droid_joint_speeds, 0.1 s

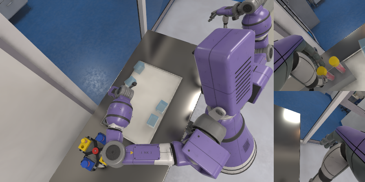R joints 6 66 66 115 71 -106 12, 323 -517 283, 0 0 -100, 96 -27 0, 96, tips 15 -12 123, 21 106 124, 4 106 125, -12 107 122. L joints 114 48 -99 108 53 -71 77, 557 171 123, 0 0 -100, -99 -14 0, 16, tips 15 -28 124, 24 -60 125, 6 -58 125, -10 -40 66. Torso joints 462. Base. Camera 150 319 1030, 34 -25 -91, -76 -64 -11

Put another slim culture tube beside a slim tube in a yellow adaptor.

[0.00, 0.00, 0.00, 0.00, 0.00, 0.00, 0.00, 0.00, 0.000, 0.000, 0.000, 0.000, 0.000, 0.000, 0.000, 0.000, 0.000, 0.000, 0.000, 0.000, 0.00, 0.00, 0.00, 0.00, 0.00, 0.00, 0.00, 1.00, 0.000, -0.022, -0.005, -0.005, 0.012, 0.000, 0.000, 0.000, 0.000, 0.000, 0.000, -0.015, 0.000, 0.000, 0.000, 0.00]
